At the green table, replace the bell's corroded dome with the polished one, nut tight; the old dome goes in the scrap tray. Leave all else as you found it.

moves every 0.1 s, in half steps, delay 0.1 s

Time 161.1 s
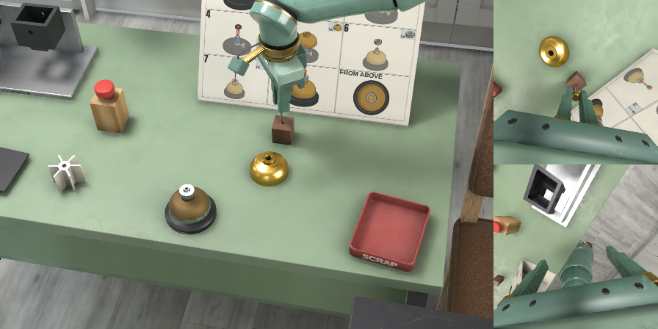C549 R408718593500600499448501585110e404640661 L504757511501600500465501594014e572676504

L501500498
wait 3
L501500503
L502504504
L501508503
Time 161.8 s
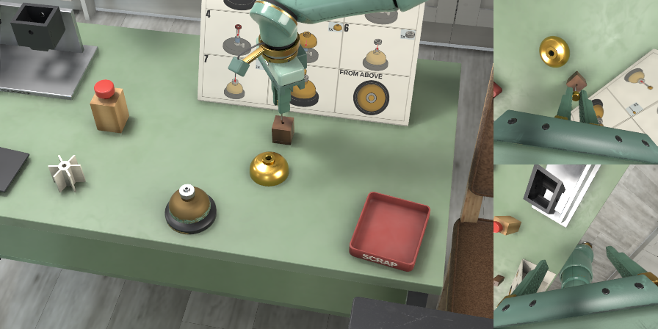C549 R408718593500600499448501585110e404640661 L504757511501600500465501594014e572676504

L500508500
L502506501
L502504501
hold
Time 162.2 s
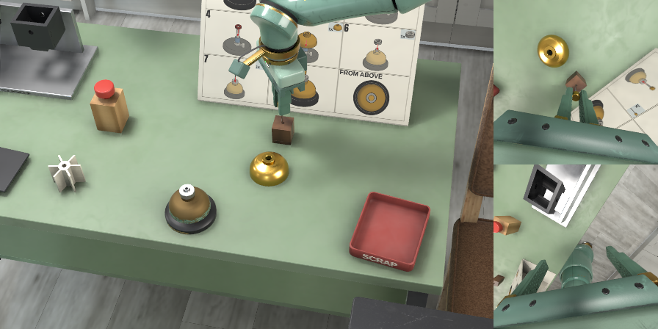C549 R408718593500600499448501585110e404640661 L504759511501600500465501594014e571677504

L500500500
hold
hold
L500504500
L500508500
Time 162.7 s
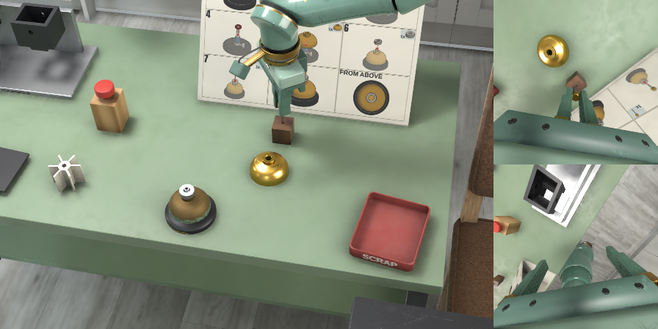C549 R408718593500600499448501585110e404640661 L504759511501600500465501594014e571677504

L502512501
L503516499
L502520501
L501518503
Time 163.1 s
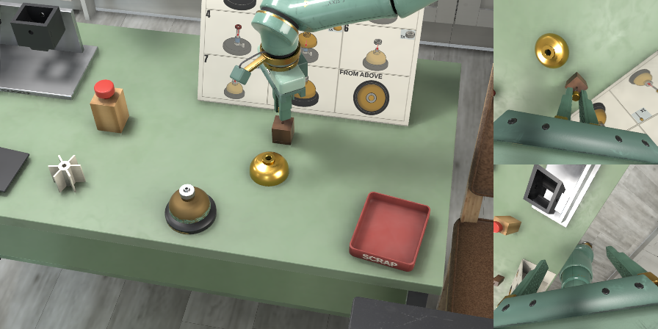C549 R408718593500600499448501585110e404640661 L505762511501600500465501594014e571679505

L501514503
L499508502
L500504500
hold
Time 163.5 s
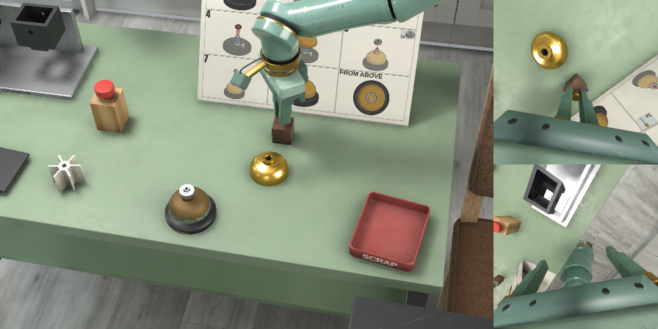C549 R408718593500600499448501585110e404640661 L504765511501600500465501594014e571681506

hold
hold
L500498500500500500522
hold
hold
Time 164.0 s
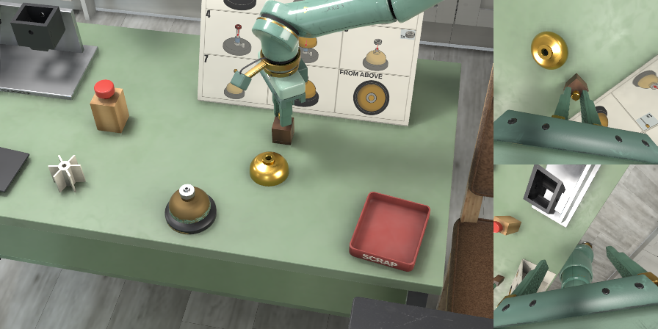C549 R408718593500600499448501585110e404640661 L504765511501600500465501594034e571681506

hold
hold
hold
L502484501500500500504
L501468498
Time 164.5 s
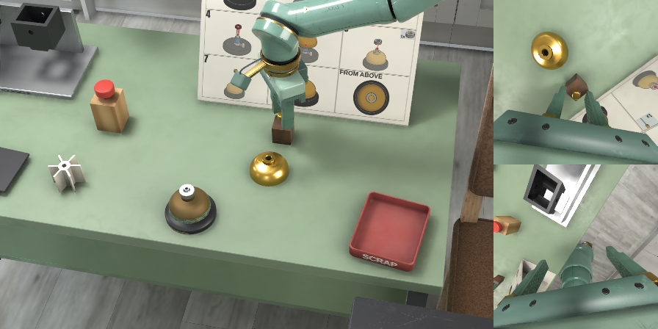C549 R408718593500600499448501585110e404640661 L504765511501600500465501594036e571681506

L495458492
L486456484
L465470466
L447486449
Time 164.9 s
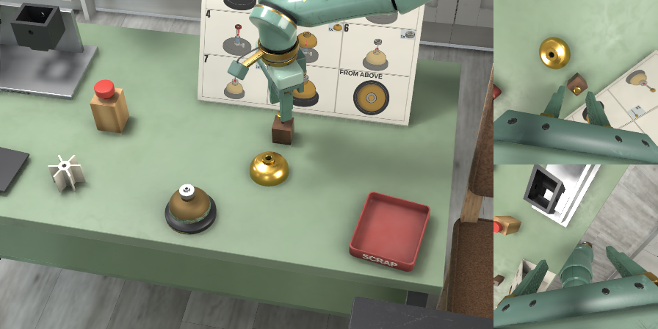C549 R408718593500600499448501585110e404640661 L503757509501600500465501594040e571677504

L436496437
L431500429
L431498429499502502500
L432496428
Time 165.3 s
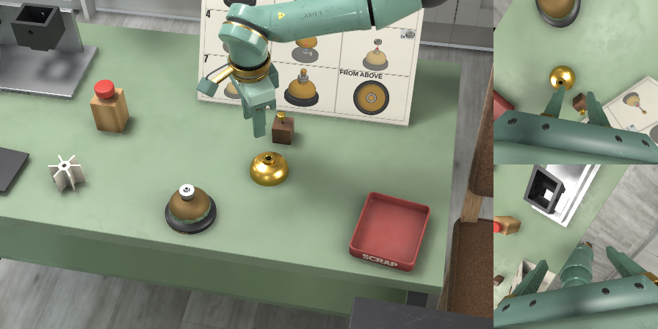C549 R408718593500600499448501585110e404640661 L492755498501600500465500594040e560685504

L430496424
L428498423
L437500428
L446500436497502501500
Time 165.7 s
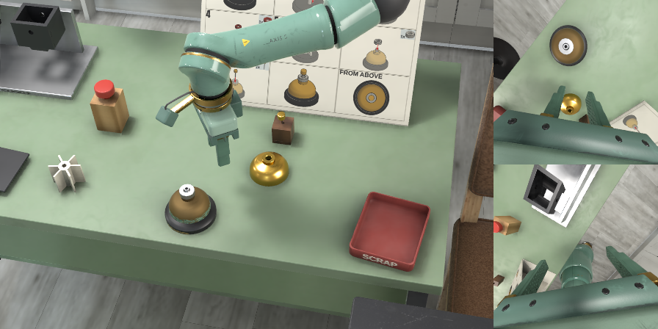C549 R408718593500600499448501585110e404640661 L476755482501600501466499594040e542691504

L458498454
L468498468
L480500480
L489502488
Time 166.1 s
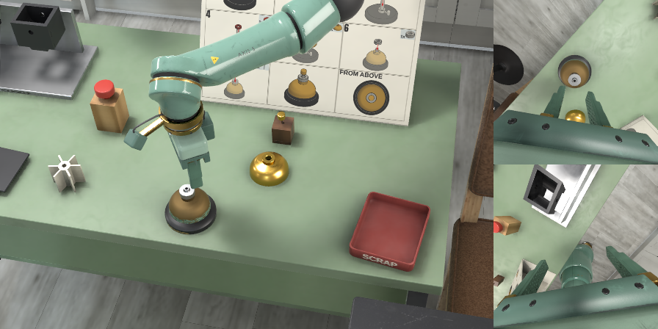C549 R408718593500600499448501585110e404640661 L464755469501600501467499594040e526690506

L494502494
L498500496
L498498499
hold
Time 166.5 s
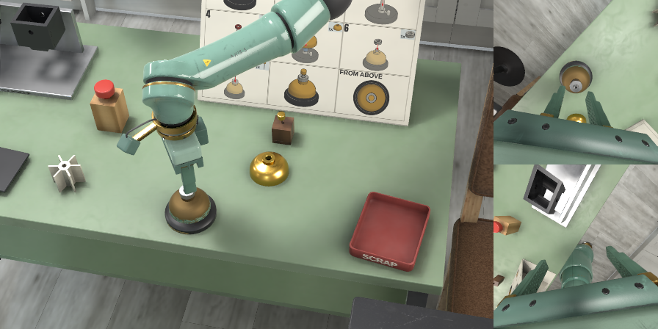C549 R408718593500600499448501585110e404640661 L462755467501600500467500594040e523690507

hold
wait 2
L500510500
L499520502
L499528502
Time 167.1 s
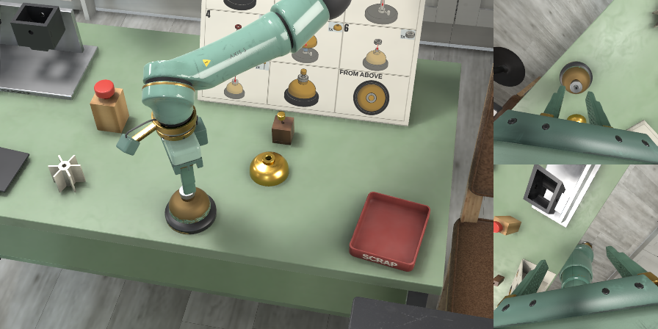C549 R408718593500600499448501585110e404640661 L462756467501600500467500594040e522690507

L499532502
L501526503
L502518501
L502510501
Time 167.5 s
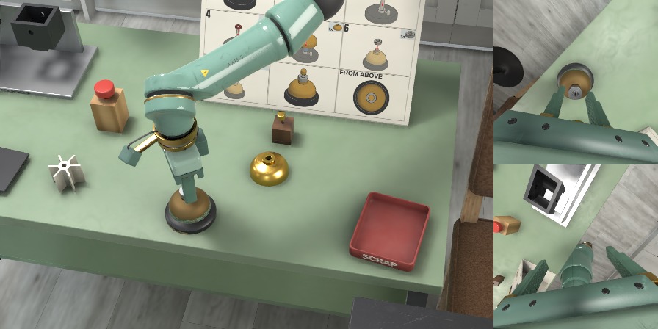C549 R408718593500600499448501585110e404640661 L462762468501600500467500594040e520692509

hold
L500498500
L501498498500500500460
hold
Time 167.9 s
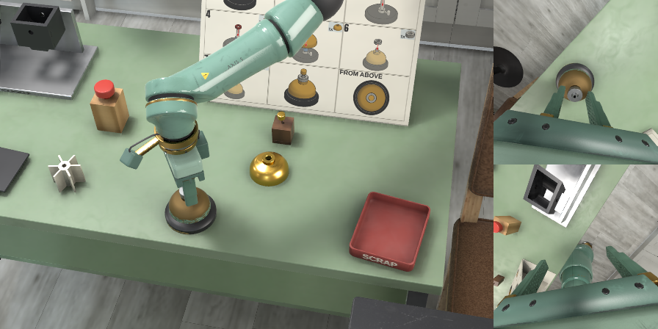C549 R408718593500600499448501585110e404640661 L462764468501600500467500594040e519693509

hold
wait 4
L499500502500498500500
L499502502500492500500
L499504502500482500500
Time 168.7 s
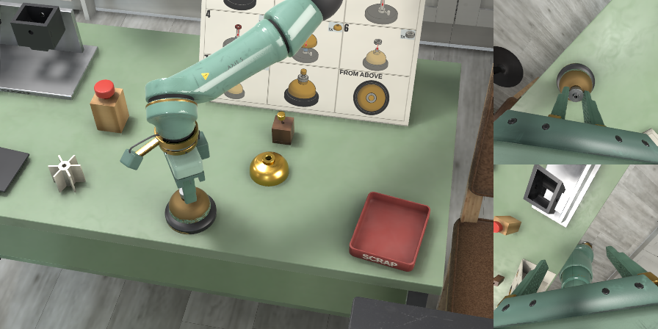C549 R408718593500600499448501585110e404640661 L462764467501600500466500594026e519692509

L499504502500470500500
L499504502500456500500
L499504502500426500500
L497504501500402500500
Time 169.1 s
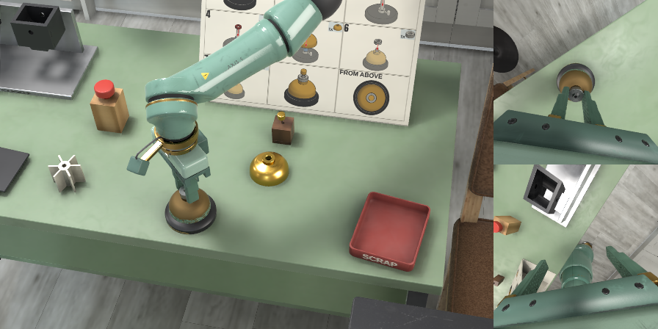C549 R408718593500600499448501585110e404640661 L462764467501600500440500580026e519693509

L497504501500392500500
L497504501500390500500
L499504502500392500500
L499504502500388500500
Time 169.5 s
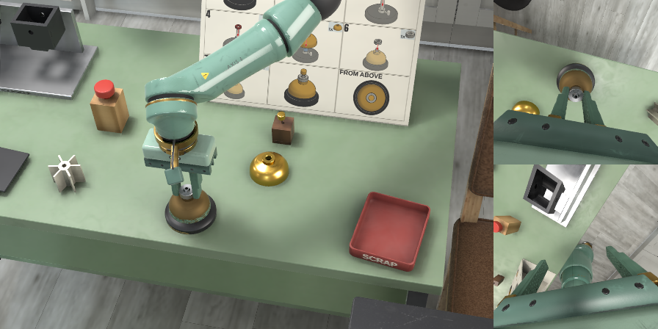C549 R408718593500600499448501585110e404640661 L462764467500600501401500512026e518693510

L499504502500390500500
L499504502500390500500
L499504502500390500500
L501504503500388500500e499500497
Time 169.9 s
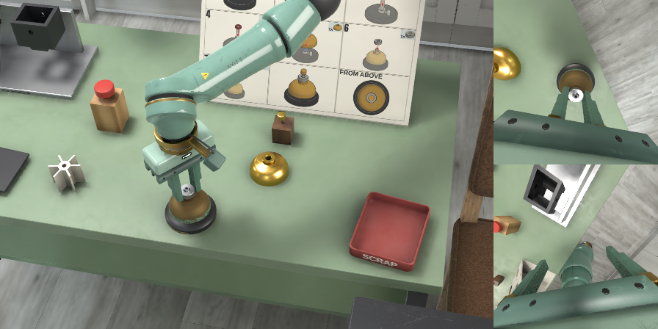C549 R408718593500600499448501585110e404640661 L462764467500600501424500435026e518694510

L502504501500388500500
L502504501500388500500
L500504500500390500500
L500504500500390500500
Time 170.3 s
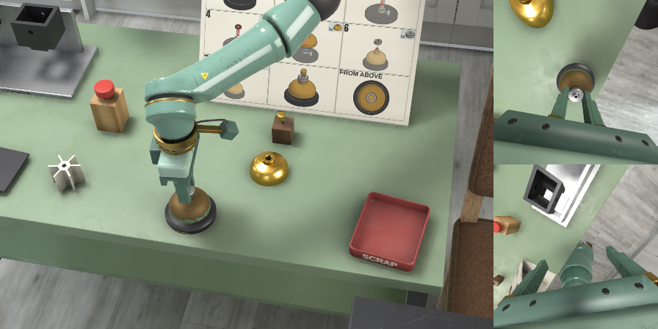C549 R408718593500600499448501585110e404640662 L462764467499600500488500401026e518694510

L499504502500390500500
L499504502500388500500
L501504503500390500500
L501504503500388500500
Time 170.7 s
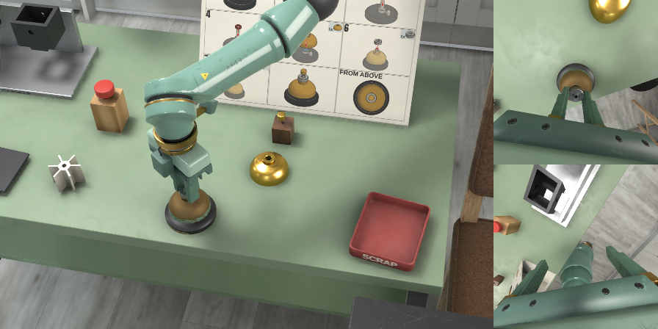C549 R408718593500600499448501585110e404640661 L462764467499600500573500432026e518694511

L501504503500390500500
L500504504500390500500
L501504503500390500500e503502499
L501504503500390500500
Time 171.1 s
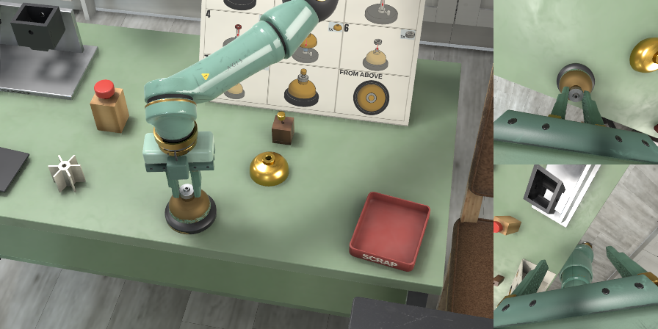C549 R408718593500600499448501585110e404640661 L462764467500600499600500508026e517695512

L501504503500388500500
L500506504500394500500
L500506504500418500500
L498506503500448500514
